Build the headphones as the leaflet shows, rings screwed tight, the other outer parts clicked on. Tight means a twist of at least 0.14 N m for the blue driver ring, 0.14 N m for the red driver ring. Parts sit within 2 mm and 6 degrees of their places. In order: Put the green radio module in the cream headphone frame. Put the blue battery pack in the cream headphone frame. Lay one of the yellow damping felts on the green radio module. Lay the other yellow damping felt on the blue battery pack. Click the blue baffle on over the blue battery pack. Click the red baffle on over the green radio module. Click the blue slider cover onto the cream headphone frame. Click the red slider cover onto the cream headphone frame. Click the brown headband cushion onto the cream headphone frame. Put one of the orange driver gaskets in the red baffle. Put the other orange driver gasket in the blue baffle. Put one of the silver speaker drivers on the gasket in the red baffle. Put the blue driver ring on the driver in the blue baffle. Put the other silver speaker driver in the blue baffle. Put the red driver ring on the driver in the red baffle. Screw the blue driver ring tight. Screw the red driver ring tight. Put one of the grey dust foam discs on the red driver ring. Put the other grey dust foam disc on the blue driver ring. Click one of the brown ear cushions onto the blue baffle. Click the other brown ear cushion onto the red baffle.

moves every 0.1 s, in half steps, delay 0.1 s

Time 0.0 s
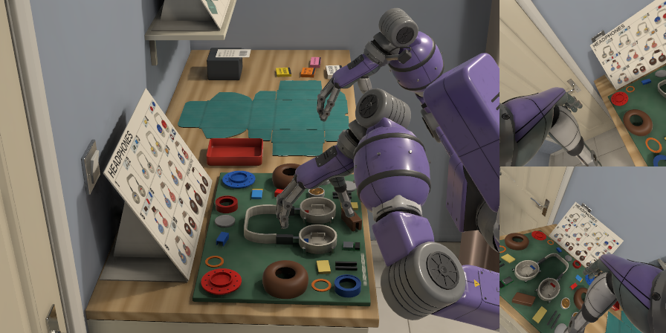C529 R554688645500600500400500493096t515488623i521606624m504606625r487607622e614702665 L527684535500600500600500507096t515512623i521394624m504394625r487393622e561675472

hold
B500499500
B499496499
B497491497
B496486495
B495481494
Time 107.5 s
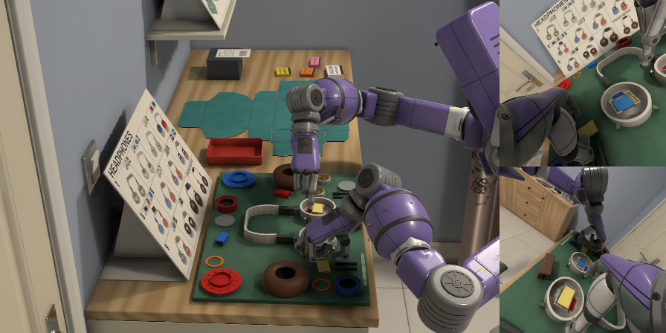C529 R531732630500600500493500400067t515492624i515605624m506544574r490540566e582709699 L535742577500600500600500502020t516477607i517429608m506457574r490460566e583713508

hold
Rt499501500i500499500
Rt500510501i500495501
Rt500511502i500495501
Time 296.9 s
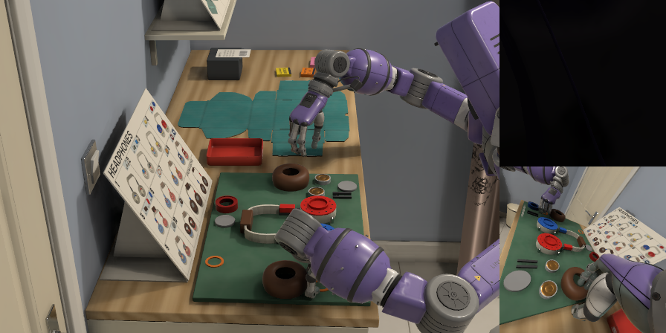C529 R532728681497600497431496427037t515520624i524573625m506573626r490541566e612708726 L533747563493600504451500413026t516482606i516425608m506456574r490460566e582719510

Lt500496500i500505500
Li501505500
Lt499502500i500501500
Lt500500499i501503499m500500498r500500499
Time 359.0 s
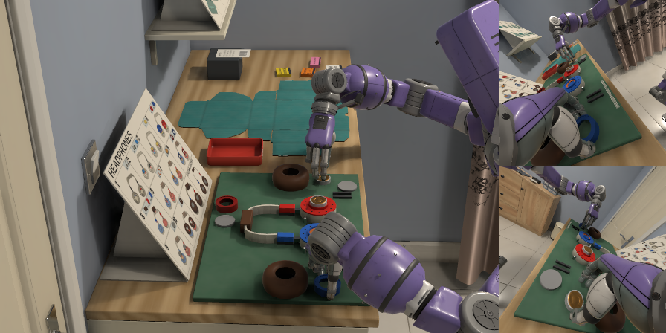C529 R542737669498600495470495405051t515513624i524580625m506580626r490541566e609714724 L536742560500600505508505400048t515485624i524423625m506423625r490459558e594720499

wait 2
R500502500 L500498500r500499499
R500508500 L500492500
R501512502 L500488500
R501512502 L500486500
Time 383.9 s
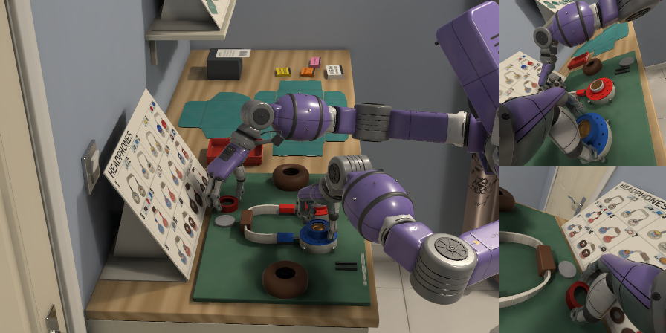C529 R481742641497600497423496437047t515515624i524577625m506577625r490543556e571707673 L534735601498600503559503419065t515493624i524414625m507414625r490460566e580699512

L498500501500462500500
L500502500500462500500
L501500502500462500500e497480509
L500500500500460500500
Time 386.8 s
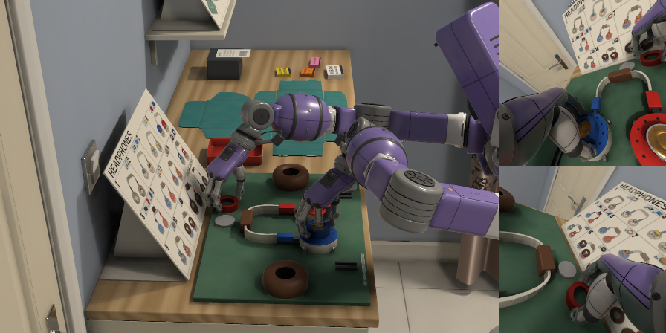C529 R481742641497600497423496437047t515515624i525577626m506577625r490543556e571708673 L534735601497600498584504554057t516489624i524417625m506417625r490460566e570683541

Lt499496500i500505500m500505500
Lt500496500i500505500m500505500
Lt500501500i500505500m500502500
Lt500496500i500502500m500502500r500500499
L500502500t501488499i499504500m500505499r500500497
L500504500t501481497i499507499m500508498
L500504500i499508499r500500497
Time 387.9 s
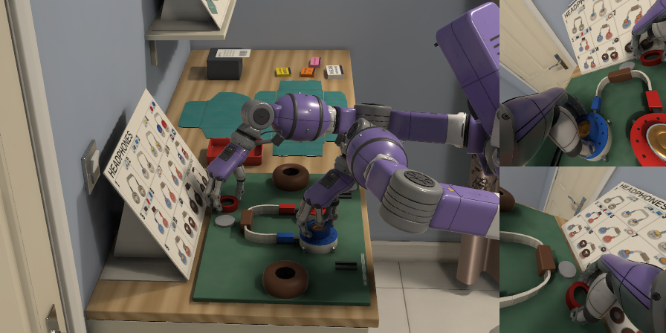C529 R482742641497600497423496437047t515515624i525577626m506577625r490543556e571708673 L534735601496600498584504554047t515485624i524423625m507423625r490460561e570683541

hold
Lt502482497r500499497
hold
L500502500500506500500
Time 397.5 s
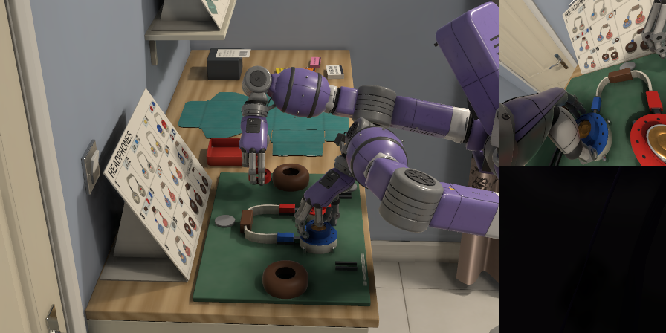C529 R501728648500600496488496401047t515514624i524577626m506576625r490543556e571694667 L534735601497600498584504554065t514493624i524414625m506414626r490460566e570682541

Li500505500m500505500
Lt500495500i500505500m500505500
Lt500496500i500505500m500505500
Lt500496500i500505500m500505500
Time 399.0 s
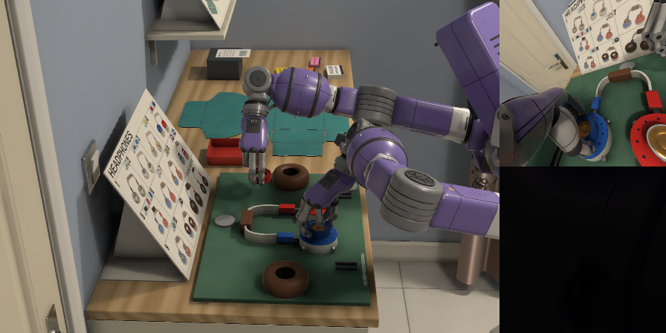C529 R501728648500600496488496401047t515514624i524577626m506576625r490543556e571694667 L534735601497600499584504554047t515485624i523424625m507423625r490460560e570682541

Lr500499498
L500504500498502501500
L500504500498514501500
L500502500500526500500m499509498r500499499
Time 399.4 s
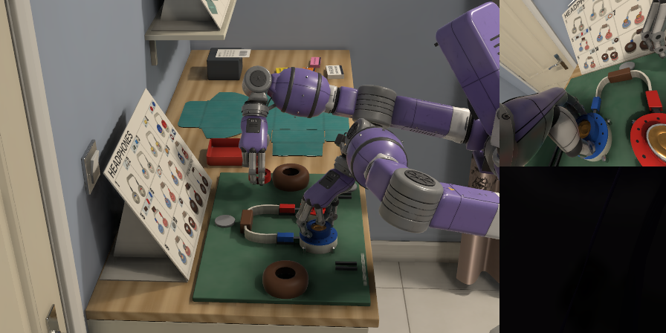C529 R501728648500600496488496401047t515514624i524577626m506576625r490543556e571694667 L534735601496600498585504553047t515485624i523424625m506423625r490459557e570682541

L500502500500534500500
L500502500500536500500
L500502500500536500500i500508499r499499499
L500504500500534500500
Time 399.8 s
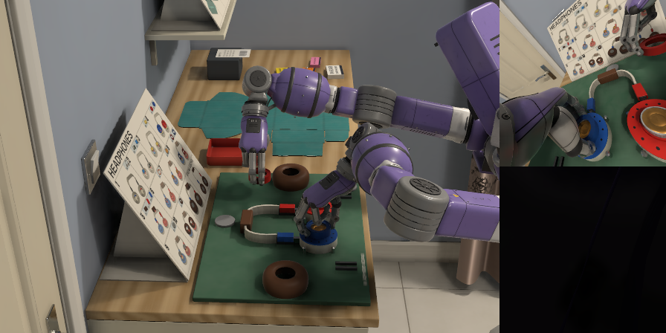C529 R501728648500600496488496401047t515514624i524577626m506576625r490543556e571694667 L534735601496600499595504531047t516485625i523424625m506423625r490458556e571683535

L500504500500534500500
L500502500500536500500
L500502500500536500500
L500502500500534500500
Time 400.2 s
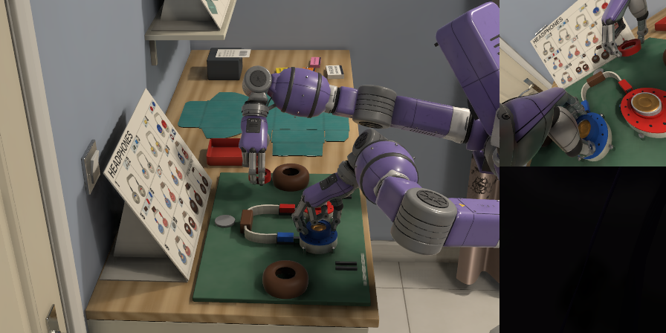C529 R501728648500600496488496401047t515514624i524577626m506576625r490543556e571694667 L534735601496600500600504507047t516485625i524424625m506423625r489457556e573685528

L500502500500534500500
L499502498500536500500
L499502498500536500500
L499502498502536499500t499483497
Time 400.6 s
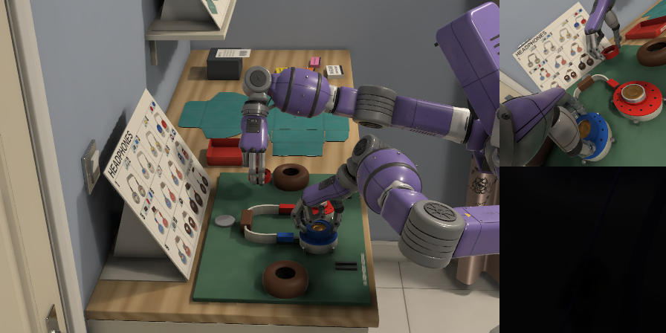C529 R501728648500600496488496401047t515514624i524577626m506576625r490543556e571694667 L534735601496600500598504482047t516485625i524424625m506423625r489457556e576688522

L500502500502534499500
L500504500500534500500
L499502498500534500500
L499502498500534500500
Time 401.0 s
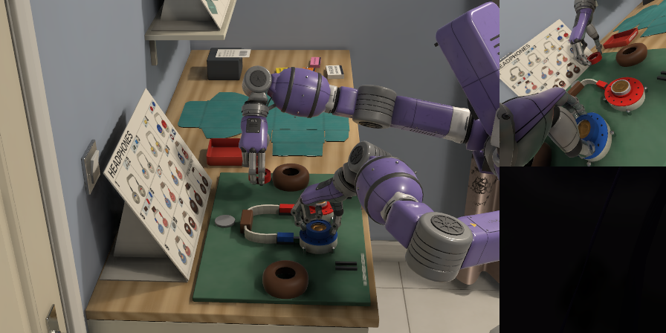C529 R501728648500600496488496401047t515514624i524577626m506576625r490543556e571694667 L534735601497600501591504458047t515485624i524424625m506423625r489457556e578691517

L499502498500534500500
L499502498500536500500
L499504498500534500500
L499502498500534500500
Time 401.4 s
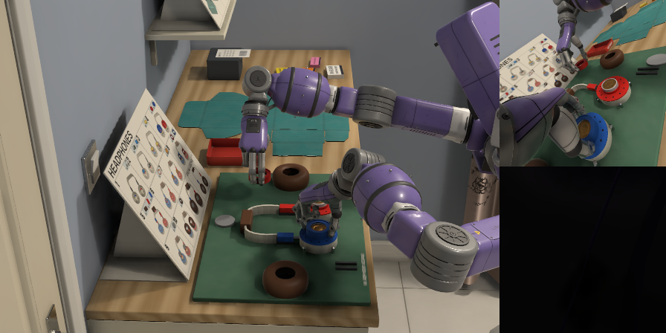C529 R501728648500600496488496401047t515514624i524577626m506576625r490543556e571694667 L534735601497600502578504437047t515485624i524424625m506423625r489457556e580694514

L499502498500534500500
L497504499500536500500
L497504499500536500500
L497502499499534498500
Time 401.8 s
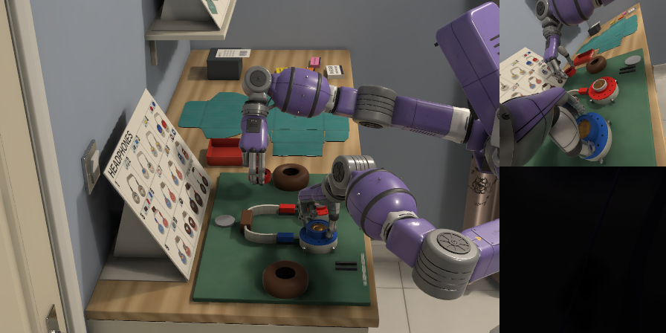C529 R501728648500600496488496401047t515514624i524577626m506576625r490543556e571694667 L534735601497600503560504420047t515485624i524424625m506423625r489457556e580697512

L497502499499534498500
L497502499500536500500
L499504498502536499500
L499504498500534500500
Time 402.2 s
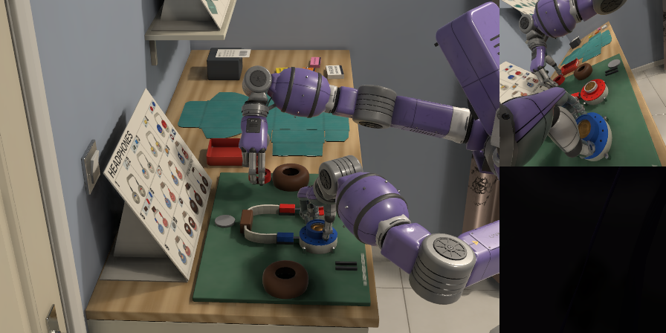C529 R501728648500600496488496401047t515514624i524577626m506576625r490543556e571694667 L534735600498600503538504408047t515485624i524424625m506423625r489457556e579700513

L497502499499534498500
L497502499499536498500
L497504499500536500500
L500504500500534500500
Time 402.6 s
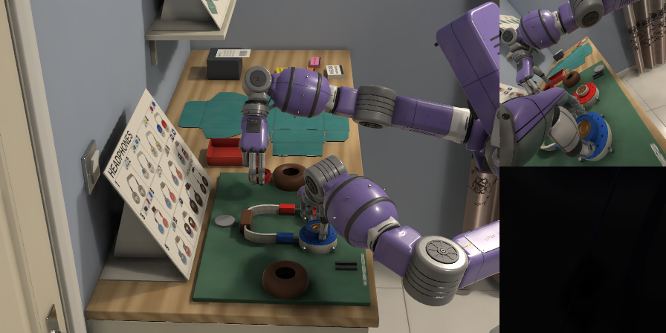C529 R501728648500600496488496401047t515514624i524577626m506576625r490543556e571694667 L534735600500600504514504401047t515485624i524424625m506423625r489457556e577703515

L500502500500534500500
L497502499499534498500
L498504501498534501500
L498504501498534501500
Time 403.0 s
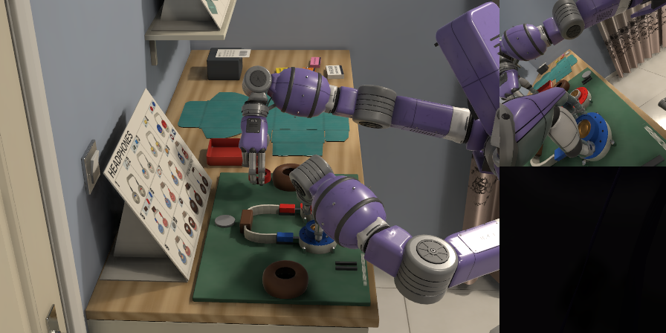C529 R501728648500600496488496401047t515514624i524577626m506576625r490543556e571694667 L534735600501600504489504401047t515485624i524424625m506423625r489457556e574705520

L499502498500536500500m501508499
L497502499499534498500
L498504501499520498500
hold
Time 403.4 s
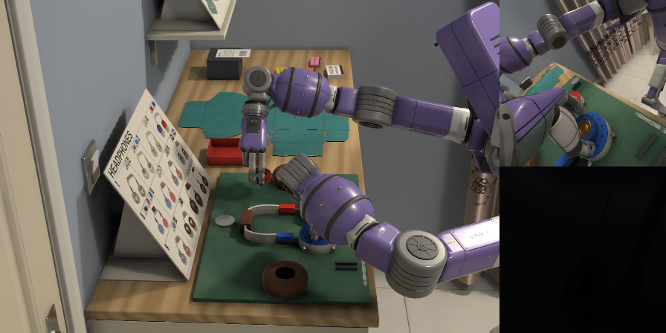C529 R501728648500600496488496401047t515514624i524577626m506576625r490543556e571694667 L534735600501600504466504406047t515485624i524424625m506422626r489457556e571706525

L500502500498502501500
hold
hold
L500500500500500500500t500492499i499504499m500505499
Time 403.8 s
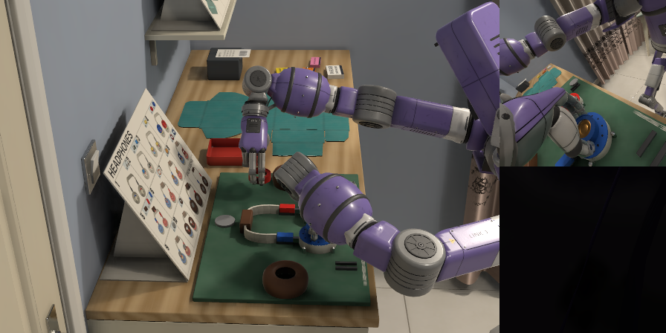C529 R501728648500600496488496401047t515514624i524577626m506576625r490543556e571694667 L534735600501600504465504406048t515485624i524423625m507422626r489457556e570706526

Lt500499500i500500501m500500501
Lt500501500i500499500m500499500
Lt500501500i500498500m500498500
Lt500502500i500498500m500498500
Lt500503500i500497500m500497500
Lt500508500i500492500m500493499r500501504
L500500500t500506500r501502506
Li499495500r501503507
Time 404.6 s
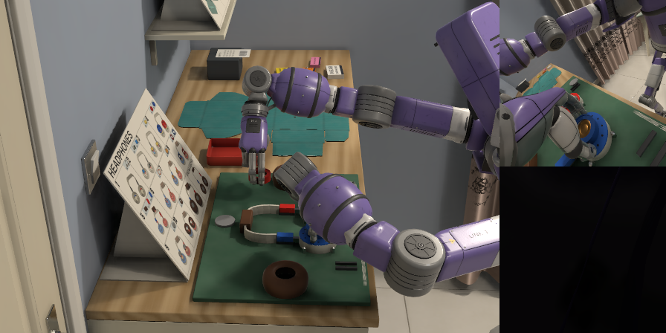C529 R501728648500600496488496401047t515514624i524577626m506576625r490543556e571694667 L534735600501600504465504406060t515491624i525416626m507416626r489458558e570706526

Lr500501506
Lt500499500r500500504
Lt500499500
L500500500500492500500
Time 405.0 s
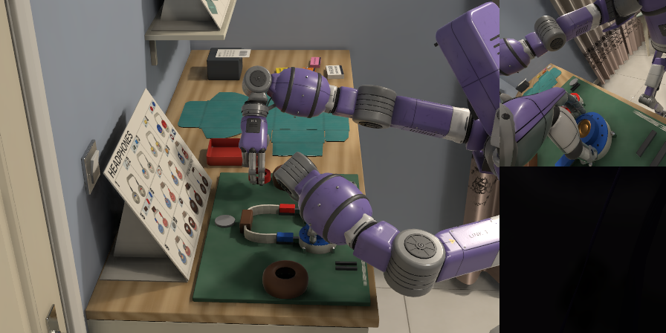C529 R501728648500600496488496401047t515514624i524577626m506576625r490543556e571694667 L534735600501600504465504406065t515493624i524413626m507413625r490460565e570706526

L500500500500476500500r500500501
L500500500500466500500
L500500500500462500500
L500498500500462500500
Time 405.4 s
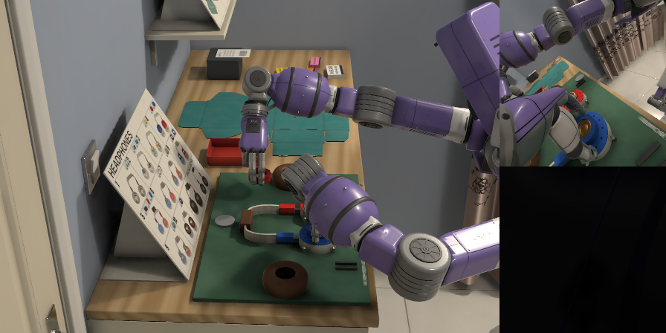C529 R501728648500600496488496401047t515514624i524577626m506576625r490543556e571694667 L534735600500600504481504402065t515493624i524413626m507413625r490460566e572706523

L500500500502462499500
L502500499502462499500e518488471
L502500499500460500500
L502498499500462500500
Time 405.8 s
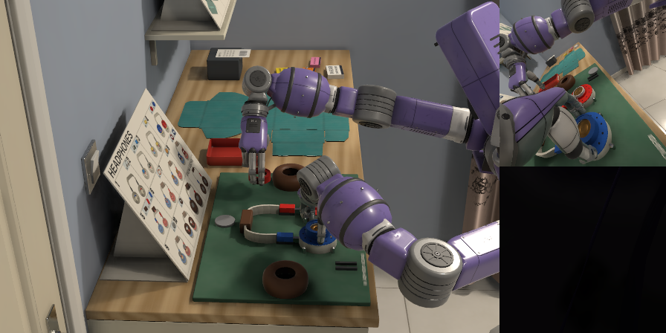C529 R501728648500600496488496401047t515514624i524577626m506576625r490543556e571694667 L534735600500600504509504400065t515493624i524413626m507413625r490460566e576705517

L502500499500462500500
L500500500500462500500
L500500500500462500500
L500498500500462500500
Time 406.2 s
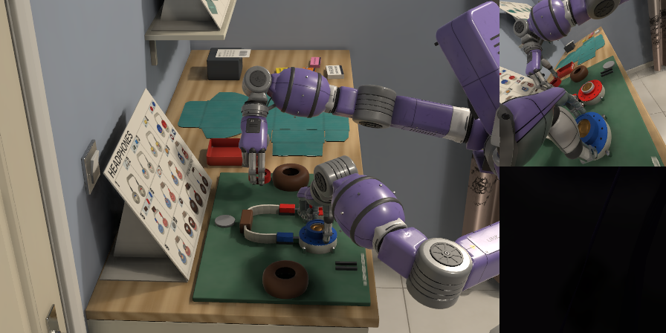C529 R501728648500600496488496401047t515514624i524577626m506576625r490543556e571694667 L534735600499600503536504407065t515493624i524413626m507413625r490460566e578703514

L500500500500462500500e508482493
L500500500500462500500
L500500500501462502500
L500500500500462500500
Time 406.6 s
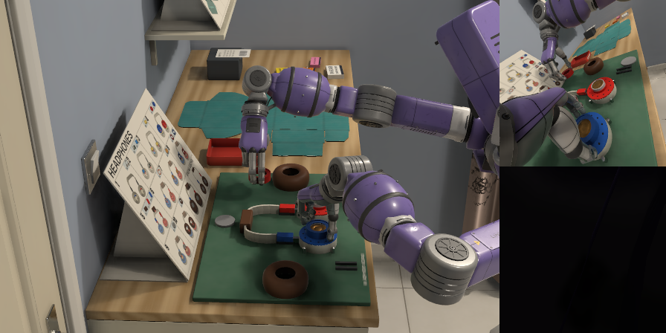C529 R501728648500600496488496401047t515514624i524577626m506576625r490543556e571694667 L534735600498600503560504420065t515493624i524413626m507413625r490460566e580699512

L500500500500462500500
Re500502500 L501500502500462500500e497482509
L501500502500462500500
L501498502500462500500
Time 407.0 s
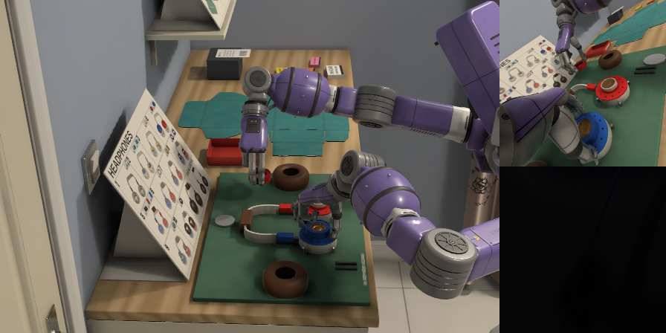C529 R501728648500600496488496401047t515514624i524577626m506576625r490543556e571694668 L534735600497600502580504440065t515493624i524413626m507413625r490460566e580697513

L500498500500462500500
L500500500500462500500
L500500500500460500500
L500500500500460500500
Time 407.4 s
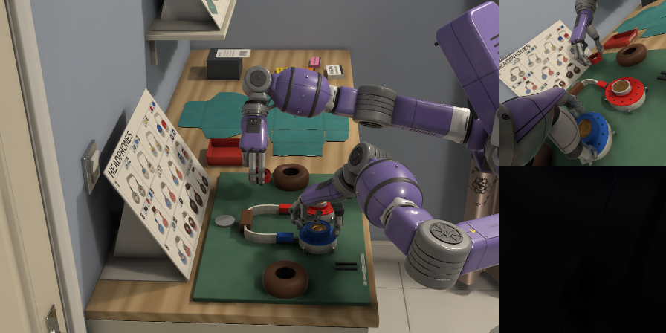C529 R501728648500600496488496401047t515514624i524577626m506576625r490543556e571694668 L534735600496600502593504464065t515493624i524413626m507413625r490460566e578694516

L500500500500462500500e487482530
L501500502498462501500
L501500502498462501500
L500500500500462500500
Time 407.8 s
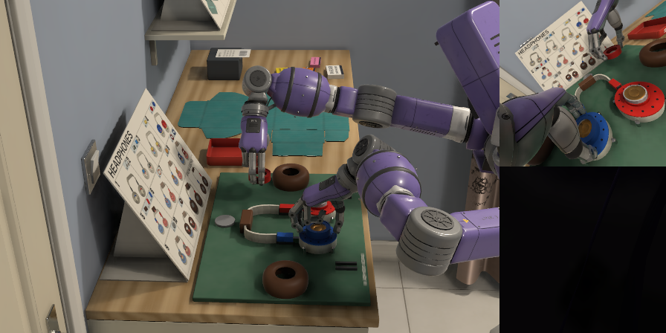C529 R501728648500600496488496401047t515514624i524577626m506576625r490543556e571694668 L534735600496600500600504491065t515493624i524413626m507413625r490460566e575691522

L500500500500462500500
L500500500499462498500
L501500502499462498500e487486538
L500498500500462500500
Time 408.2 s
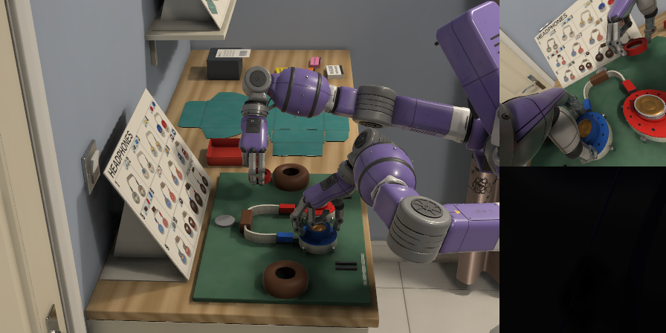C529 R501728648500600496488496401047t515514624i524577626m506576625r490543556e571694668 L534735600497600500598503519065t515493624i524413626m507413625r490460566e572690529

L500500500498462501500e491482537
L500500500498462501500e494474540
L499500503500464500500e498468539
L500500500500470500500
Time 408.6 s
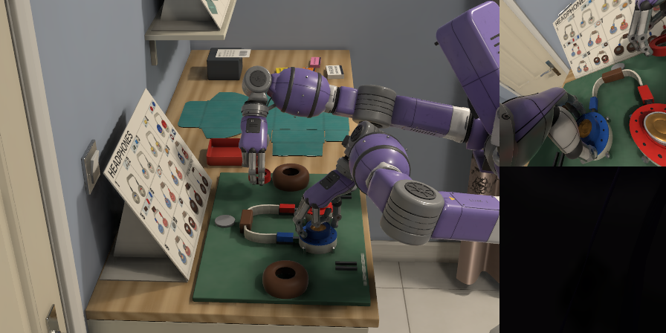C529 R501728648500600496488496401047t515514624i524577626m506576625r490543556e571694668 L534735600496600498589504545065t515493624i524413626m507413625r490460566e570686536

Le501486516
hold
L500498500500500500500
hold
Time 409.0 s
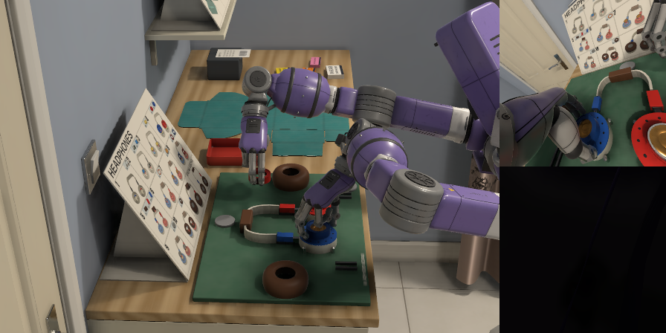C529 R501728648500600496488496401047t515514624i524577626m506576625r490543556e571695668 L534735600497600498584504553065t515493624i524413626m507413625r490460566e570682540

hold
hold
Rt499515498 Lt500495500i500504500m500505500
hold
Lt500495500i500504500m500505500
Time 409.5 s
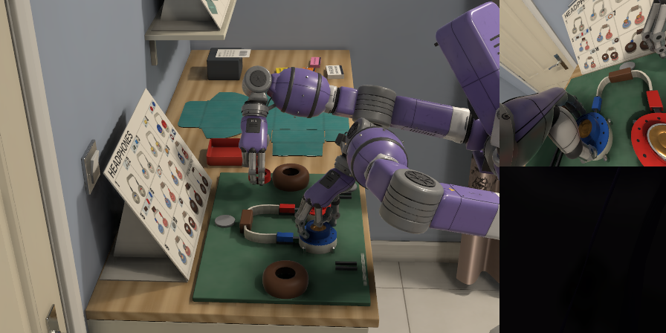C529 R501728648500600496488496401047t514515624i524577626m506576625r490543556e571694668 L534735600497600498584504553061t515491624i524415626m507415625r490460566e570682540

Lt500496500i500504500m500505500
Lt500496500i500505500m500505500
Lt500496500m500505500
Rt502515498m501493498 Lt500496500i500505500m500501500
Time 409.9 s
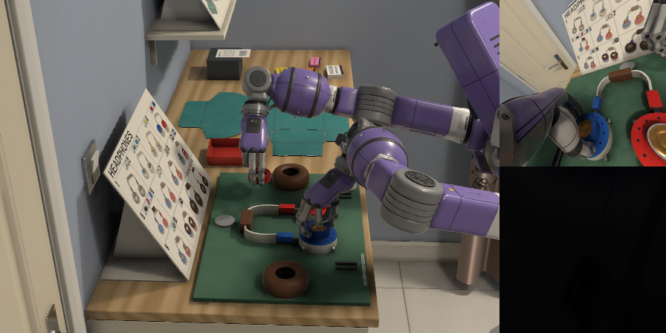C529 R501728648500600496488496401046t513515624i524577626m506576625r490543556e571694668 L534735600497600498584504553050t515486624i524420626m507421625r490460566e570682540

L500502500t500497500i500502500m500502500
Lt500491499i500504499m500504499r500500498
L500504500t501485498i499507499m500507498r500500497
Lt501484498m500507498
Lt501483497i499509499m500509498r500500497
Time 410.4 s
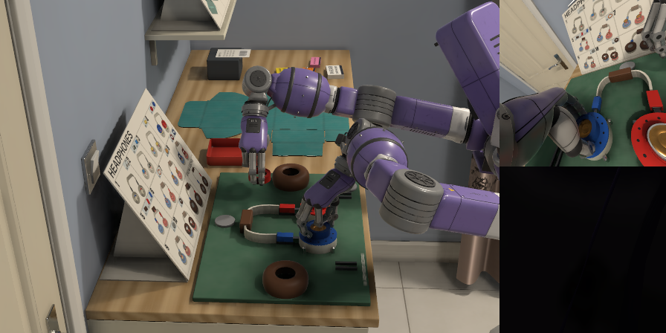C529 R501728648500600496488496401047t514515624i524577626m506576625r490543556e571694668 L534735600497600498584504553048t515485624i524421625m506422625r490460564e570683540

Lr500500497
hold
Lt501484498r500500497
hold
L500504500
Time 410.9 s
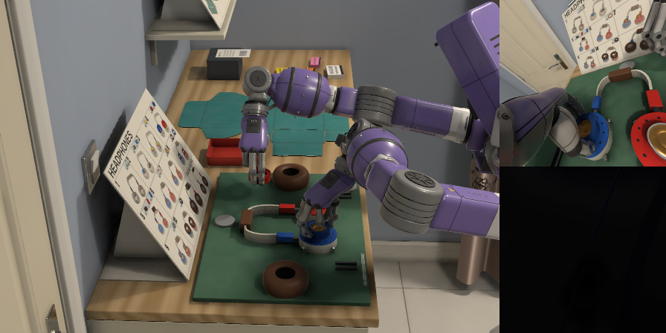C529 R501728648500600496488496401047t514515624i524577626m506576625r490543556e571694668 L534735600497600498584504553047t515484624i524422625m506423625r490459560e570683540

Lr500499498
L500502500500508500500
L500502500500520500500
L500502500500530500500m500508499r500499498
Rt502515498i499492498 L500502500500534500500
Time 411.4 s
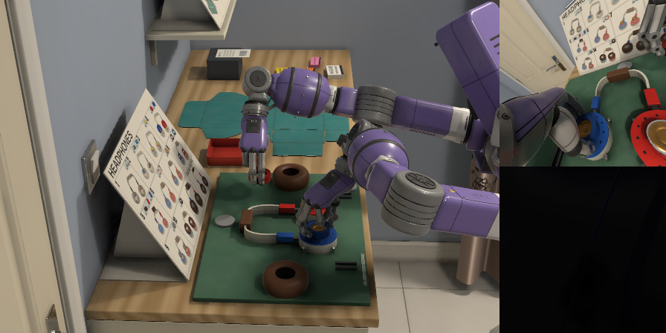C529 R501728648500600496488496401047t514515624i524577626m506576625r490543556e571694668 L534735600497600499588504548047t515484624i524422625m506423625r490459557e570683539

L500502500500536500500
L500502500500536500500
L501504502500536500500
L501502502500536500500
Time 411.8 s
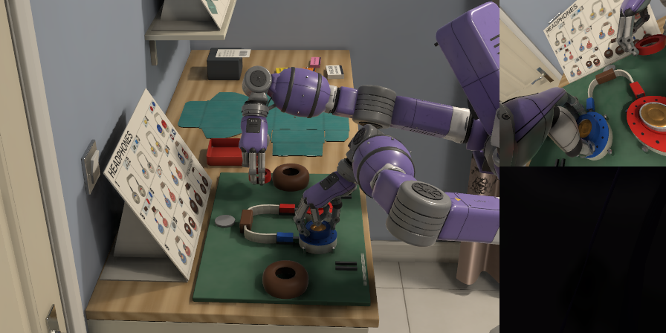C529 R501728648500600496488496401047t515514624i524577625m506576625r490543556e571694668 L534735600496600499597504526047t515484624i524422625m506423625r490458556e572684532

L501502502500536500500
L501502502500536500500
R500500500 L502502499500536500500
L502502499500536500500
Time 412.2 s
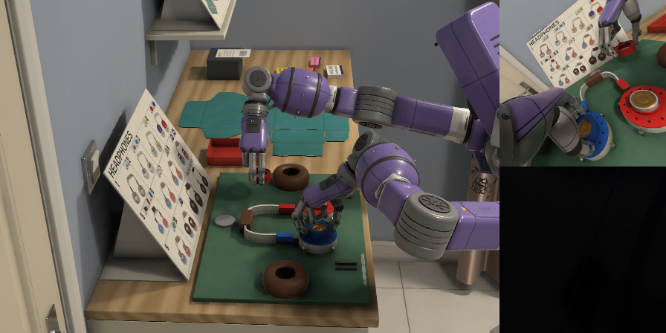C529 R501728648500600496488496401047t515514624i524577625m506576625r490543556e571694668 L534735600496600500600504501047t515484624i524422625m506423626r490458556e574687526

L501502502500536500500
L501502502500536500500
L503502501500536500500
L503502501500536500500
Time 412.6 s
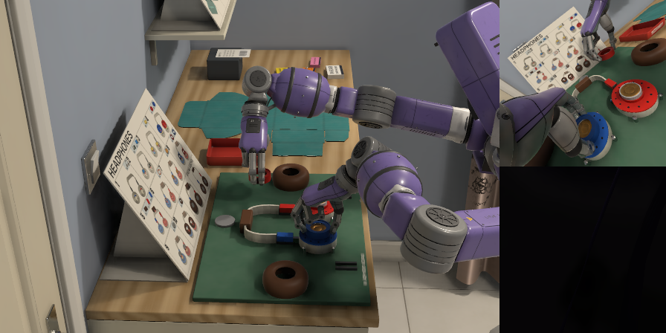C529 R501728648500600496488496401047t515514624i524577625m506576625r490543556e571694668 L534735600496600501597504476047t514484624i524422625m506423626r490458556e577690520

L502504499502536499500
L502502499502536499500
L503502501500536500500t503484498m500508498r500499500
L503502501500534500500
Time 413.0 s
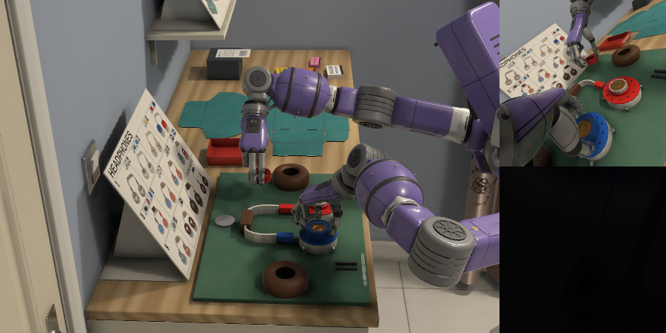C529 R501728648500600496488496401047t515514624i524577625m506576625r490543556e571694668 L534735600497600502588504452047t514484624i524422625m506423626r490458556e579693515

L503502501500534500500
L502504499500536500500
L502502499500534500500
L503502501500534500500
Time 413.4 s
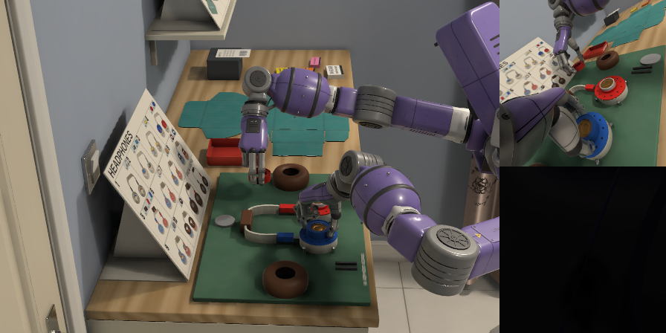C529 R501728648500600496488496401047t515514624i524577625m506576625r490543556e571694668 L534735600497600502573504432047t515484624i524422625m506423626r490457556e580695513

L503502501502536499500
L502502499502536499500
L502504499500536500500
L503502501500534500500
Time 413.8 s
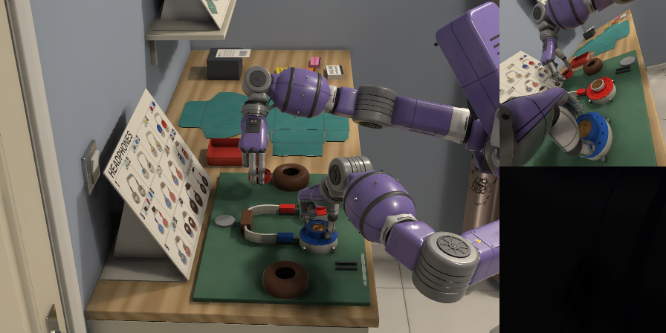C529 R501728648500600496488496401047t515514624i524577625m506576625r490543556e571694668 L534735600498600503554504416047t515484624i524421625m506423626r490457556e580698512

L503502501499534498500
L503504501499536498500
L502504499500536500500
L502502499500534500500
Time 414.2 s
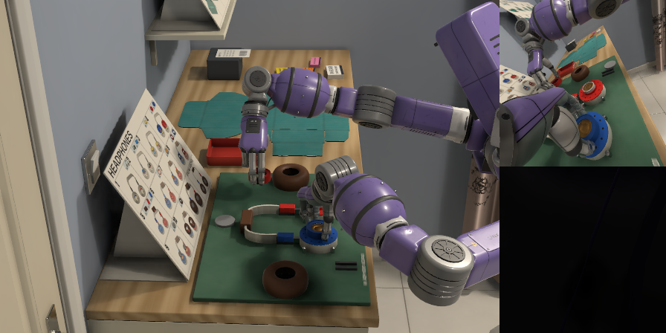C529 R501728648500600496488496401047t515514624i524577625m506576625r490543556e571694668 L534735600499600503532504405047t515484624i524422625m506423626r490457556e579701513

L502502499500534500500
L502502499500536500500
L502504499500536500500
L502504499499536498500
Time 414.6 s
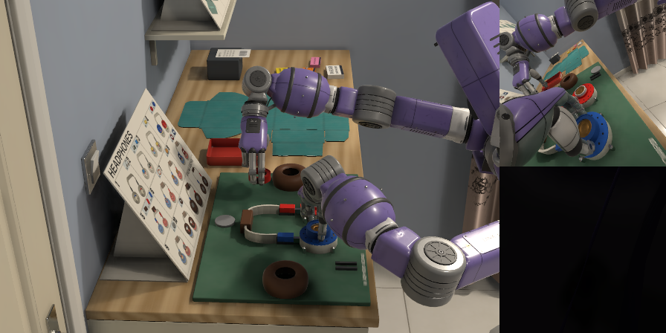C529 R501728648500600496488496401047t515514624i524577625m506576625r490543556e571694668 L534735600499600504508504400047t515484625i524422625m506423626r490457556e576704517

L502502499499536498500
L502502499500534500500
L504502499500534500500
L504502499500536500500
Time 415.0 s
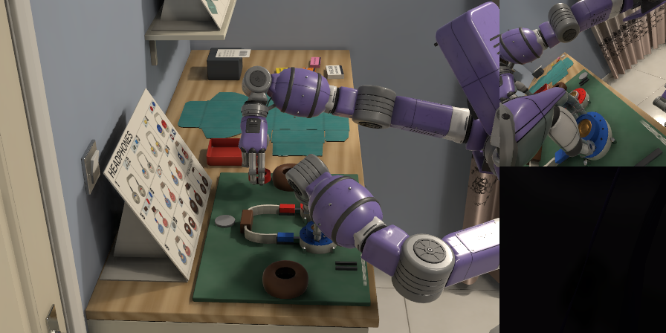C529 R501728648500600496488496401047t515514624i524577625m506576625r490543556e571694668 L534735600500600504483504402047t515484625i524422625m506423626r490457556e573706522

L502504499499528498500
L502502499499514498500
hold
L504502499498502501500
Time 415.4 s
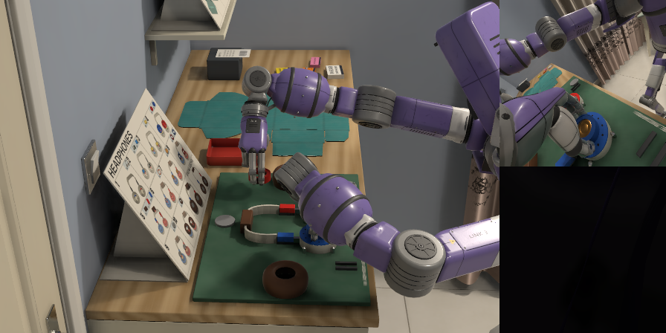C529 R501728648500600496488496401047t515514624i524577625m506576625r490543556e571694668 L534735600502600504465504406047t515484625i524422625m506423626r490457556e571706526

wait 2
L502500499t502492499i499504500m500504499
Lt501500500i500499500m500501500
L502502499t500501500m500499500
Lt500501500i500498500m500498500
